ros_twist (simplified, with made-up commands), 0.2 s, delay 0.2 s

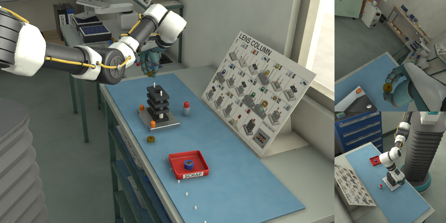R 636 -266 1025, 1 0 -100, 54 84 1, 19, tips 15 29 124, 25 63 126, 6 63 125, -10 42 56, -22 42 51. Base. Camera -526 -709 1593, 82 27 -51, 31 -95 1

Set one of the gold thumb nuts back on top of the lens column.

twist: {linear: {x: -0.083, y: -0.060, z: 0.013}, angular: {x: -0.02, y: 0.01, z: 0.68}}
gripper: {position: 0.005}
thumb: {thumb_x: 0.000, thumb_y: 0.000, thumb_z: 0.000}
index: {index_x: 0.000, index_y: 0.000, index_z: 0.000}
middle: {middle_x: 0.000, middle_y: 0.000, middle_z: 0.000}
ring: {ring_x: 0.000, ring_y: 0.000, ring_z: 0.000}
little: {little_x: 0.000, little_y: 0.000, little_z: 0.000}
cmd_vel: {linear: {x: 0.000, y: 0.000}, angular: {z: 0.00}}
